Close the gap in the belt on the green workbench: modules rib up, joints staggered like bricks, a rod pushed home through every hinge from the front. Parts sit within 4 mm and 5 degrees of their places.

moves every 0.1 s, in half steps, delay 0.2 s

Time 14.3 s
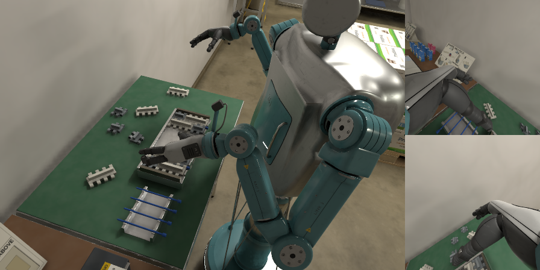C542 R507635536432544441443520580096t515488623i521606624m504606625e596664519 L483635389449553568577493564096t515512623i521394624m504394625e564661337

hold
B500496498
B498485493
B496470487
B494456482
B493447478
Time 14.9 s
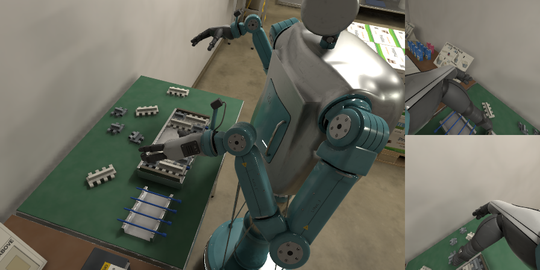C542 R508634540432545442444519581096t515488623i521606624m504606625e597664522 L483635394450553569578492562096t515512623i521394624m504394625e563661340

B492443475
B492443475
B493447477
B494456480
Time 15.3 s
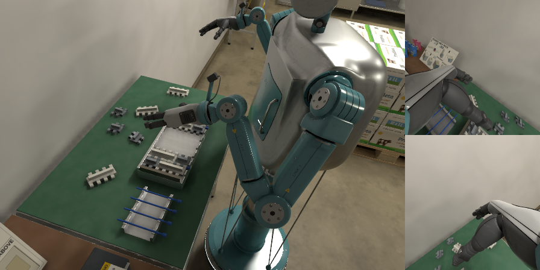C542 R516635570428544447450520584096t515488623i521606624m504606625e603664543 L481635426455553572582492557096t515512623i521394624m504394625e558661364

B496468485
B498482492
hold
hold
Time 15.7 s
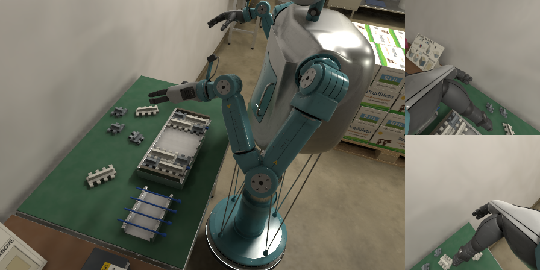C542 R525635593425544451455520587096t515488623i521606624m504606625e611664564 L482635452459553574585493552096t515512623i521394624m504394625e554661388

hold
hold
hold
hold
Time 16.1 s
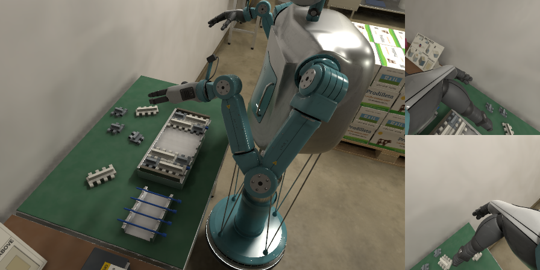C542 R524635591425544451455519587096t515488623i521606624m504606625e611664563 L481635450459553574585492552096t515512623i521394624m504394625e554661387

hold
hold
Ri499500500m500495500
Ri497500500m500471496
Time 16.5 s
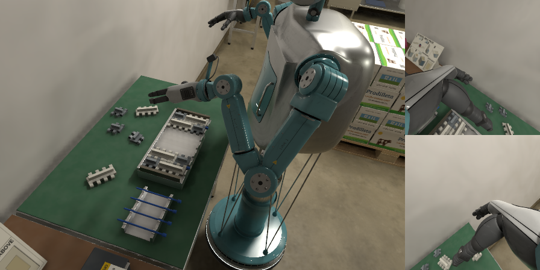C542 R525635592425544451455519587096t515488623i521606624m504606625e611664563 L481635450459553574585493552096t515512623i521394624m504394625e554661387

Ri495500500m501446477
Ri495500500m502446460
Rm502466454
Rm501488469
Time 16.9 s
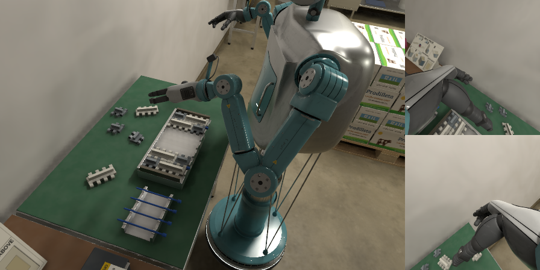C542 R525635592425544451455520587082t515488623i518605624m505565614e611664563 L481635450459553574585493552096t515512623i521394624m504394625e554661387

Rm500499488
Rm500500496
hold
hold
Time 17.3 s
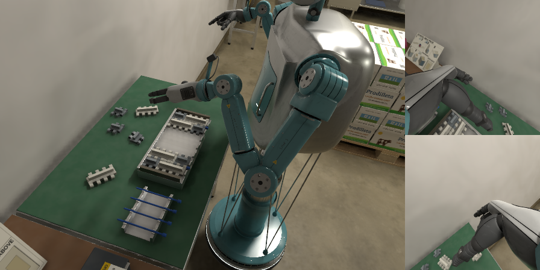C542 R525635592425544451455520587072t515488623i515605624m506544575e611664563 L481635450459553574585493552096t515512623i521394624m504394625e554661387

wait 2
R496504500505494502500t500501500i500495501 L500502496495506503500
R490508499513488502500t500506502i500488502 L499506487488514507500
R482516496523478505500t500511501i500483501 L498512476476528515500
R474522494533466509500t500515501i500486500 L500518468468540520500
R466530492543456511500t500512500i500488500 L500522459459550525500
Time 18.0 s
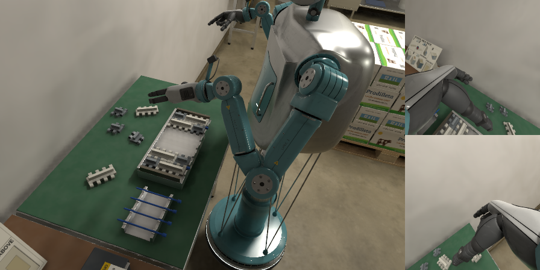C542 R523636592427547449449513585065t515491624i515597625m506544574e611664563 L481636449462556574589499546096t515512623i521394624m504394625e556658380

R460534490551450513500t500510500i500488500 L500522454454556528500
R457536489553448514500t500511500i500487500 L499524453450558530500
R457536489553448514500t500512500i500488500 L500524454450558530500
R457534489553448514500t500511500i500488500 L500526454452560529500
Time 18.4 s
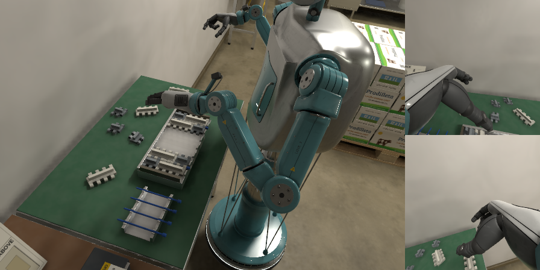C542 R517642590439557445427488567044t515504624i515583625m506544574e609663565 L482641441475570567597522513096t515512623i521394624m504394625e561648364

R459534488553446514500t500510500i500490500e463490536 L502524453453560531500
R459536488555446513500t500509500i500495500e459488537 L502526453451558532500
R459536488555448513500t500510500i500497500 L502526453450558530500
R461536487553448514500t500502499i500496499 L503526455450560530500
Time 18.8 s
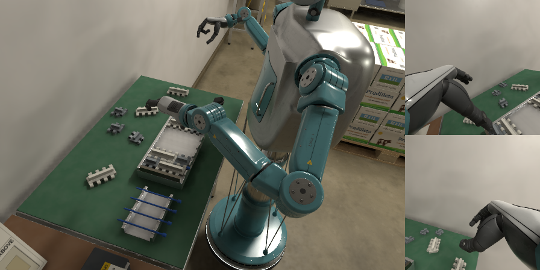C542 R509650588454573449411461525024t515517625i515568625m506544574e603661573 L482647431482586547584539461096t515512623i521394624m504394625e563628350

R460536486553446514500t501514496i502483495m500500498 L505528456450560530500
R460536486555446513500t500503500i500499500m500499500 L507530455450560530500
R462536485555446513500t501510498i501494498m500500499 L505528456450558530500
R463538486553448514500t501519494i502486494m500500497 L506526460454554528500
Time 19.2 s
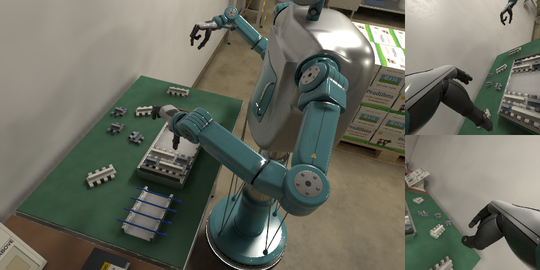C542 R500659586463586464416453472012t515526624i516561624m506544574e594657581 L483653420477594523549532419096t515512623i521394624m504394625e562622347

R463538486553448514500t499499501i499503501m500500501 L504522466461546524500
R462538485553446514500t499493502i498510503 L504516475472532515500
R464536485553448514500m500500502 L502512483481520511500
R468534488546454513500m500500501 L500506491490510506500
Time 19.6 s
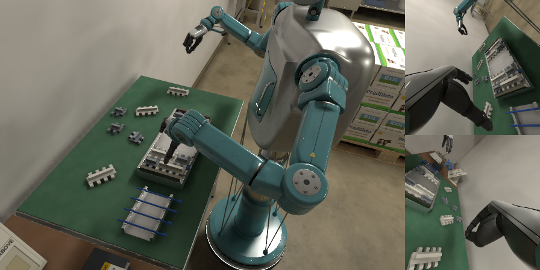C542 R492667583465593486440467427000t516539621i517551621m506544572e584652588 L483658411462593504509508401096t515512623i521394624m504394625e561621348

R474528489538462511500
R482520492527472508500
R488512495518482504500
R495506498510492501500
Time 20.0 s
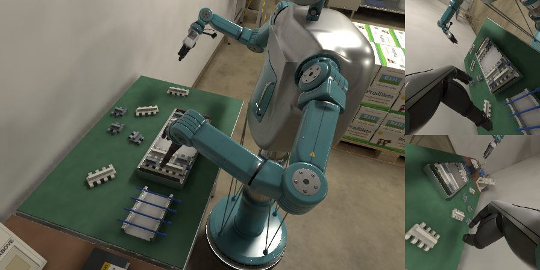C542 R485674581458591505472492404010t515529624i515564625m506544575e576648591 L483660408458591500499499400096t515512623i521394624m504394625e560621348

hold
hold
hold
hold
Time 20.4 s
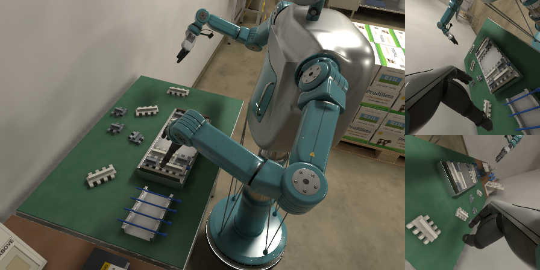C542 R483676581456589509480500402010t515529624i515564625m506544575e574647591 L483660408458591500499500400096t515512623i521394624m504394625e560621348

R500504500 L500504500
R500514500e502512503 L500514500e501522502
R500528500e502524508 L500528500e499540503
R500540500e503534510 L501542502e498550501
R500550500e504538507 L498550501e498552501
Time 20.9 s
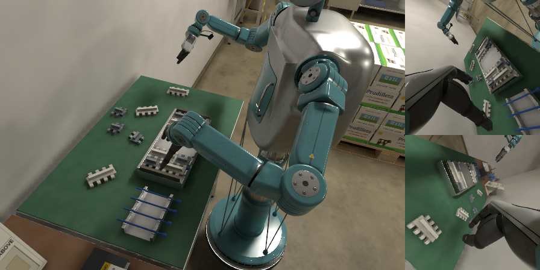C542 R484678581456589509480500402010t515529624i515564625m506544575e574648591 L483662408458591500499500400096t515512623i521394624m504394625e561622348

R500556500e503540505 L500556500e499554503
R500550500e503538505 L500550500e500550500
R500544500e501538506 L500542500e497544499
R500540500e500538504 L500542500e497542499
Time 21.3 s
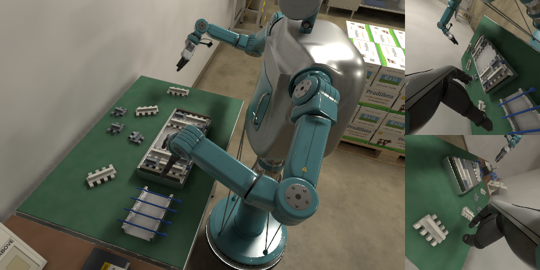C542 R483689581456589509480500402010t515529624i515564625m506544575e575656593 L483673408458591500499500400096t515512623i521394624m504394625e560634348

R500540500e500538504 L500542500e497542499
R500540500e500538504 L500540500502500499500e497542499
R500540500e500538504 L500540500e496540497
R500540500e501536506 L500540500e498540497
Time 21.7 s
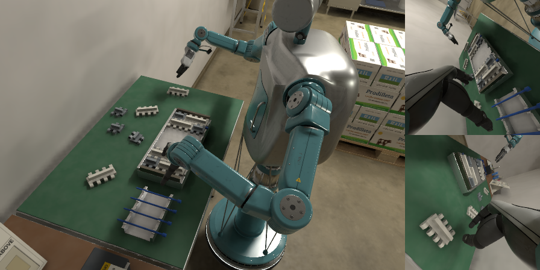C542 R483698581456589509480500402010t515529624i515564625m506544575e575664594 L483682408458591500499500400096t515512623i521394624m504394625e560643348

R500542500e501536506 L500542500e498542497
R500542500e501538506 L500542500e498542497
R500536500e499536507 L500536500e498540497
R500526500e500530509 L502524499e497534495
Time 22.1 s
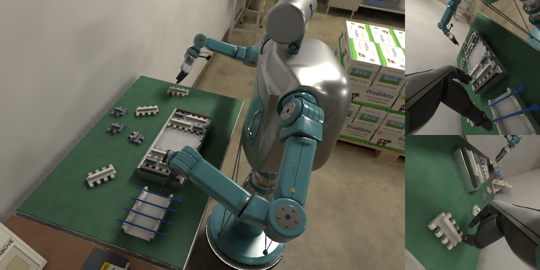C542 R483707581456589509480500402010t515529624i515564625m506544575e575672595 L483691409459591501499500400096t515512623i521394624m504394625e560652347

L502512499e499522498
hold
hold
L501502502498500501500
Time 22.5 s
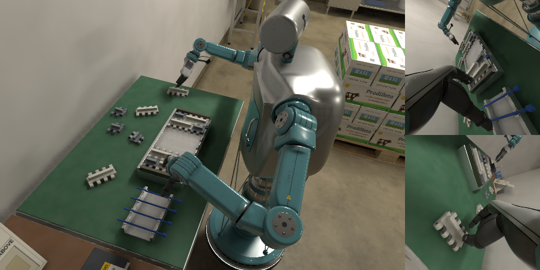C542 R483711581456589509480500402010t515529624i515564625m506544575e576678597 L483695408458591501499500400096t515512623i521394624m504394625e559659346

hold
R500502500
R502508499499500503500
R502516499500500504500
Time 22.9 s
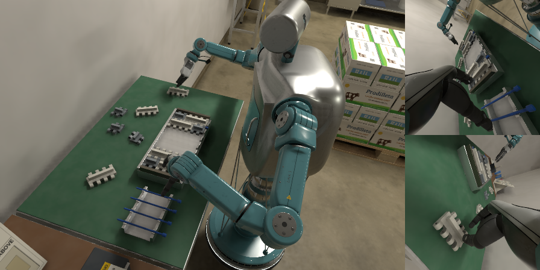C542 R483711581456589509480500402010t515529624i515564625m506544575e576678596 L483695409458591500499500400096t515512623i521394624m504394625e559659346

R502528499501498506500
R502536499502498508500
R502534499
R499524498
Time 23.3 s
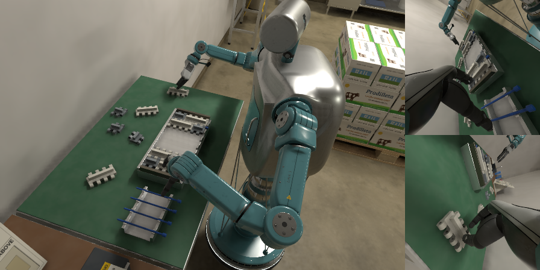C542 R484715581452587509481500402010t515529624i515564625m506544575e577680595 L483695409458591500499500400096t515512623i521394624m504394625e559659346

R500514500
hold
hold
hold
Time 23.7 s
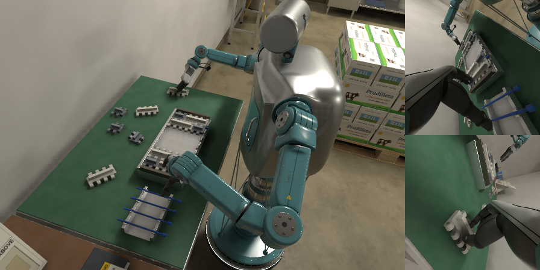C542 R484719581451587510481500402010t515529624i515564625m506544575e578682593 L483695409458591500499500400096t515512623i521394624m504394625e559659346

Rt500504500i501496500
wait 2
Rt500503500i500496500
Rt500503500i500496500
Rt500503500i500496500
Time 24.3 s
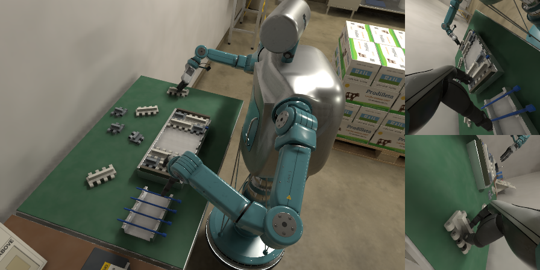C542 R484719581451587510481500402004t515532624i516560625m506544575e578682593 L483695409458591500499500400096t515512623i521394624m504394625e559659347

Rt500499500i500499500
Rt500504499i501495498m500500499
Rt501509497i502491496m500500497
Rt501513496i502488496
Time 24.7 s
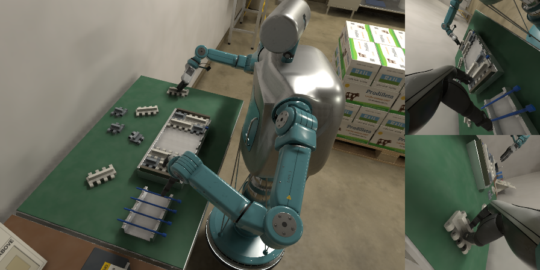C542 R484719581451587510481500402003t515533624i516558626m506544575e578682593 L483695409458591500499500400096t515512623i521394624m504394625e559659347

R499496498i501490496m500500497
R499488498m500500497
R500478488m500500497
R503468473m500500497
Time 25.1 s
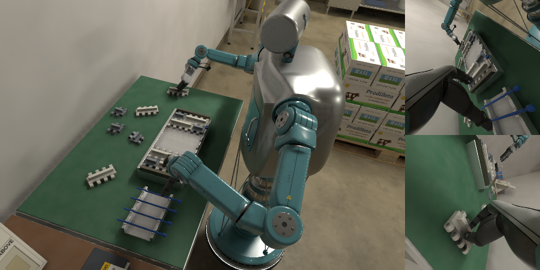C542 R484718580451587510481500402001t515534624i516556625m506544571e578682594 L483695409458591500499500400096t515512623i521394624m504394625e559659347

R507460450500502500500m500500497
R509456429
R510454410500504500500m500500497
R508454399
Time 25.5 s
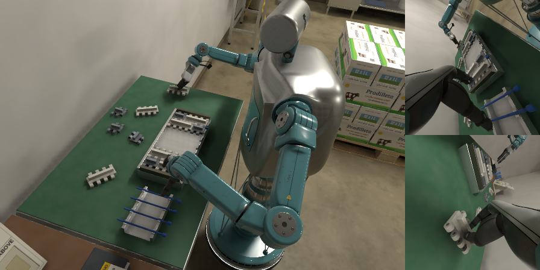C542 R484712573451587510480500402001t515534624i516556625m506544568e579681594 L483695409458591500499499400096t515512623i521394624m504394625e559659347

R510454394498502501500
R512456393498502501500m500500497e465518483
R512462393498504501500e454524475
R511470391e444528465
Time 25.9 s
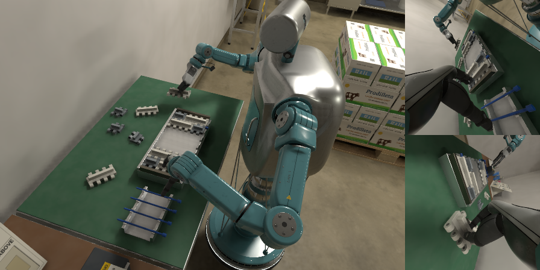C542 R486702552451586512478500403001t515534624i516556625m506544566e576682594 L483695409458591500499499400096t515512623i521394624m504394625e559659347

R510480389500502500500e440532453
R510488385500504500500e437536439
R511494384e441540427
R514498385497502499500e446540418
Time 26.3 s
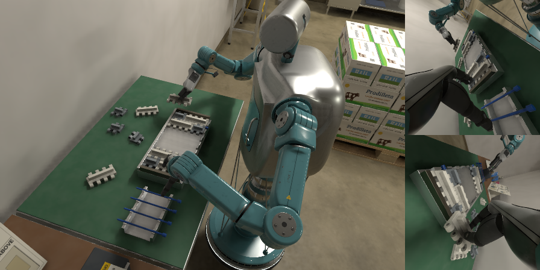C542 R488696528451586513475501403001t515534624i516556625m507544563e565687586 L483695409458591500499499400096t515512623i521394624m504394625e559659346

R522500387497504499500e454536413
R531500391e464532410
R537506402500502500500
R539516414500502500500
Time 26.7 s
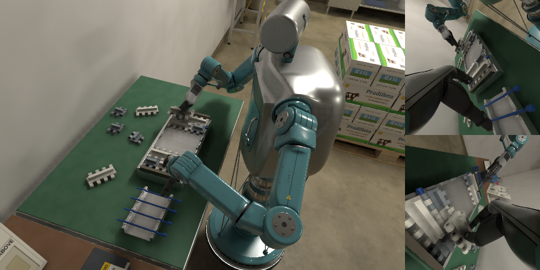C542 R493696501452587514472500404001t515535624i516556625m507544563e551697565 L483695409458591500499499400096t515512623i521394624m504394625e559659347

R534522433
R526528456
R515528478500500500500
R507522492
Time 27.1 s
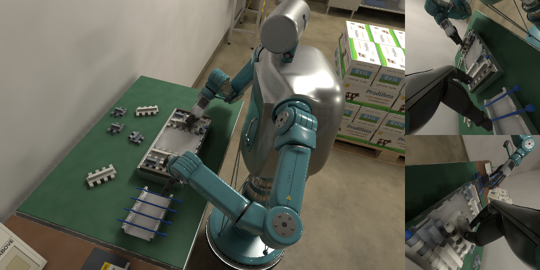C542 R499700487452586515471500404001t515535624i516556625m507544563e551701554 L483695408458591500499499400096t515512623i521394624m504394625e559659346

hold
R500504500
hold
hold
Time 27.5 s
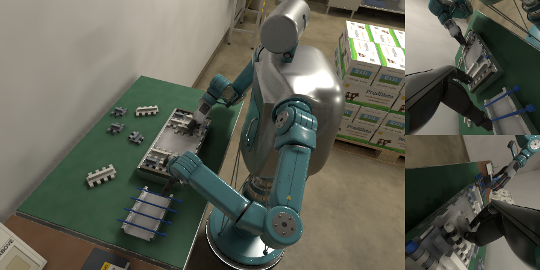C542 R501703485452586515471500404001t515535624i516556625m507544563e554702553 L483695409458591500499500400096t515512623i521394624m504394625e559659346

hold
R500500500498502501500
R500506500497504502500
R503510501497504502500
R503510501
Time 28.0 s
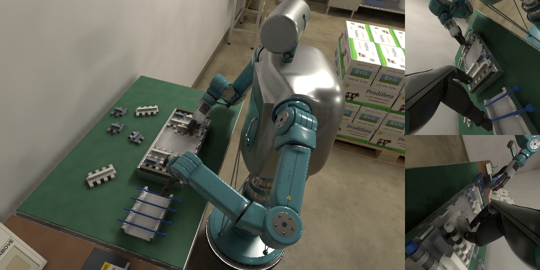C542 R501704485452586514469499405001t515535624i516556625m507544563e555703554 L483695409458591500499500400096t515512623i521394624m504394625e559659346

R502510499
R500512500t502512496m500501499
R500512500
R500512500
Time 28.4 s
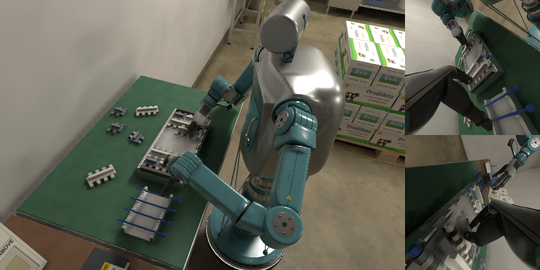C542 R501706485451586514469498405001t515535624i516556625m507544563e557703555 L483695409458591500499500400096t515512623i521394624m504394625e559659346

R500512500
R500512500
R501508502
R500504500
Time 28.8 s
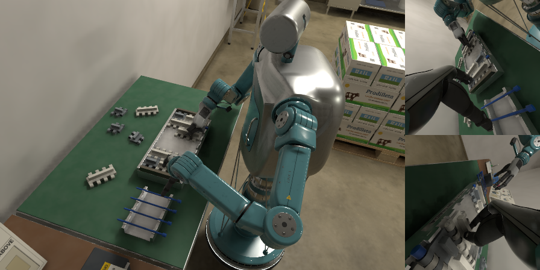C542 R501709485451586514469498405001t516535624i516557625m507545562e558703556 L483695409458591500499500400096t515512623i521394624m504394625e559659346

hold
hold
hold
hold
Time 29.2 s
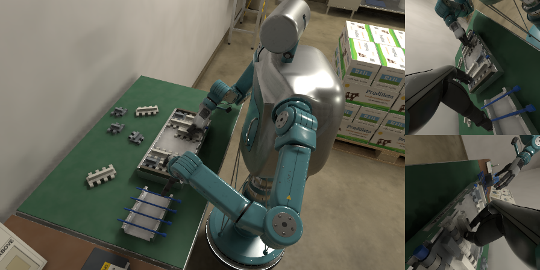C542 R501709485451586514469498405001t516535624i516557625m507545562e559703556 L483695409458591500499500400096t515512623i521394624m504394625e559659346

R500502500t501508498i501493498
Rt500502499i500498499
Rt500499500i500501500
R500500500t500499500i500501500
R500494500t500498500i500502500
R498488501t501497500i500502500
R492476507t500497500i499503500
R483466514i499503500m500500502
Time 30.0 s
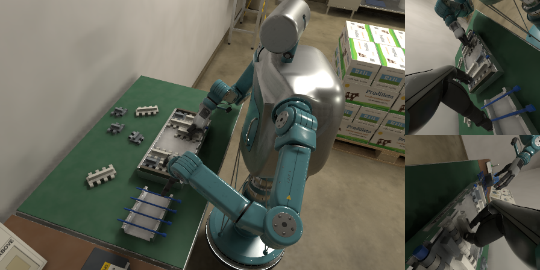C542 R501709485451586514469498405004t515533624i516559625m507545562e559703556 L483695409458591500499500400096t515512623i521394624m504394625e559659346

R463464528500502500500i500503500m500499505
R443470538t500499500i500503500m500497506
R422482545501502502500m500500505
R406492550t500499501m500500503
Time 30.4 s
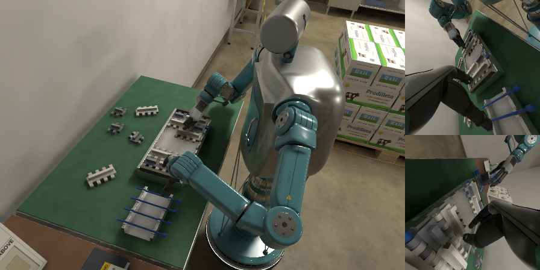C542 R495702490451586515468498405008t515530624i516563625m507544565e554701556 L483695409458591500499500400096t515512623i521394624m504394625e559659346

R398500552501502502500m500500502e469476522
R398506552m500500502
R397512550501502502500m500500502
R397516550m500500502
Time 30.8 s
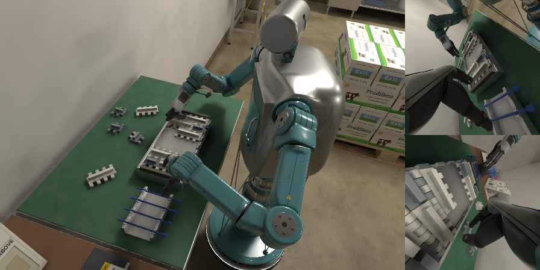C542 R473701502451586516467498406010t515529625i516565625m507543570e544695562 L483695409458591500499499400096t515512623i521394624m504394625e559659346

R397518550501502502500m500500502
R398518552502502503500m499500502
R399518549m499500502
R399520549m500500502
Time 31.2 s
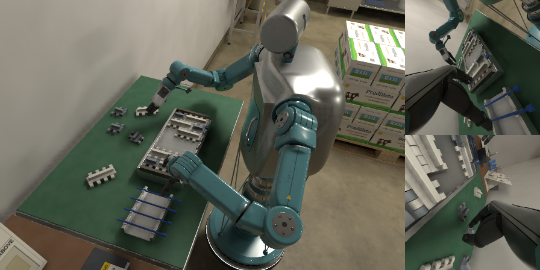C542 R454704511451585517466499406010t515529625i516564625m507543572e538690564 L483695409458591500499499400096t515512623i521394624m504394625e559659346

R399522549501502502500
R401522548502502503500
R411522542
R424520535
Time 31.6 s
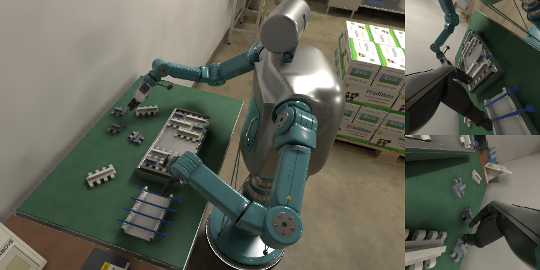C542 R432708522450585518465499406009t515529625i516565625m507543574e528683562 L483695409458591500499499400096t515512623i521394624m504394625e559659346

R446516526501502502500
R467510514
R485506506
hold
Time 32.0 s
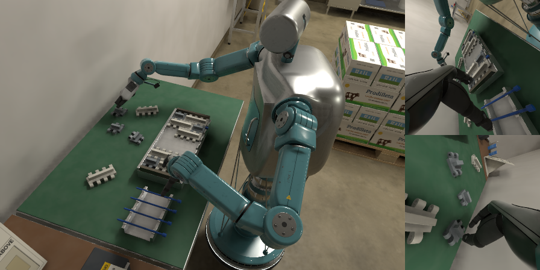C542 R417712530449584519464499407010t515529625i516565625m507543574e518673555 L483695409458591500499499400096t515512623i521394624m504394625e559659346

hold
hold
hold
R499508498
R498516497503498501500
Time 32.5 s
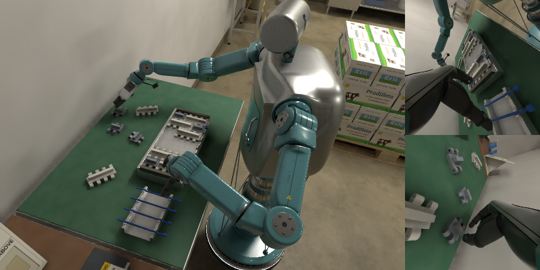C542 R417712530449584519464499407010t515529625i516565625m507543574e517673555 L483695409458591500499500400096t515512623i521394624m504394625e559659346

R498524497
R498528497
R501526497
R500516500
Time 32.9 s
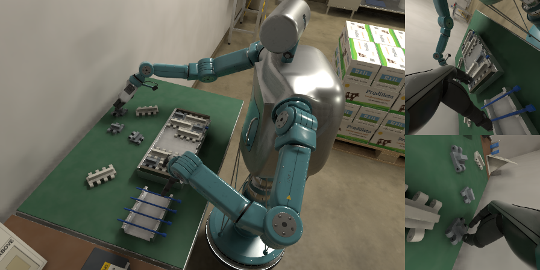C542 R416716529449584519465500406010t515529625i516565625m507543574e517673554 L483695409458591500499500400096t515512623i521394624m504394625e559659346

R501508502
R500502500
hold
R500500500502500499500
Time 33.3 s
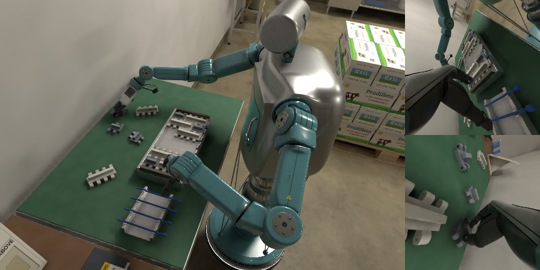C542 R416719529449584519465500406009t515529625i516565625m507543574e517673552 L483695409458591500499500400096t515512623i521394624m504394625e559659346

hold
hold
Rt500504500i500499501
Rt500506500i500497501
Ri500496500
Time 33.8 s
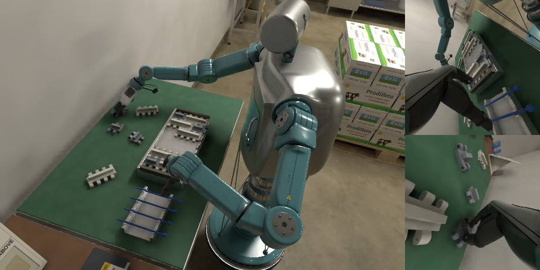C542 R416719529449584520465501406009t515529625i516565625m507543574e517673552 L483695409458591500499500400096t515512623i521394624m504394625e559659346

Rt500506500i500494500
Rt500506500i501493500
Rt500506500
Rt500504498i501496498
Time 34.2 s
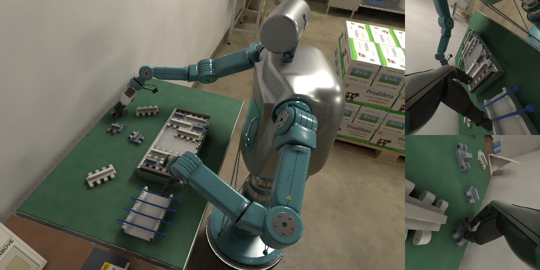C542 R416719529449584520465501406001t515535625i515561626m507543574e517673552 L483695409458591500499500400096t515512623i521394624m504394625e559659346

Rt501509496i501492496m500500498
Rt501514494i502487494m500500497
hold
R500498500m500500497
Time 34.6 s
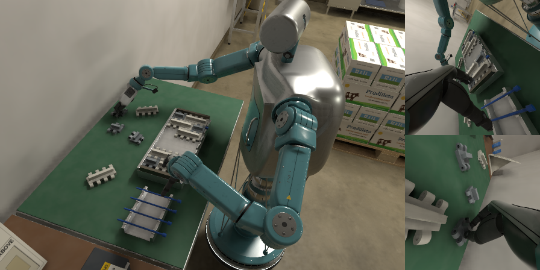C542 R416719529449584520465501406000t515537624i516559625m507543573e517673552 L483695409458591500499500400096t515512623i521394624m504394625e559659346

R500494500m500500497
R502488499m500500497
R509476495
R519466489m500500497
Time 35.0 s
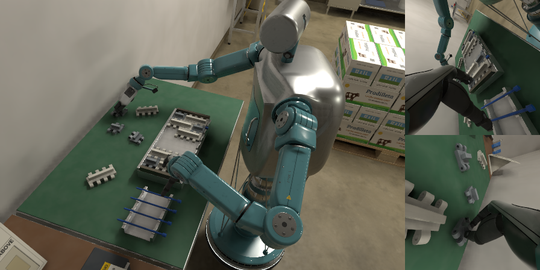C542 R417719529449584520465501406000t515537624i516559625m507543569e517673552 L483695409458591500499500400096t515512623i521394624m504394625e559659346

R537456480
R554454470500498500500
R570456461t502512496m500500497
R580462454497498499500
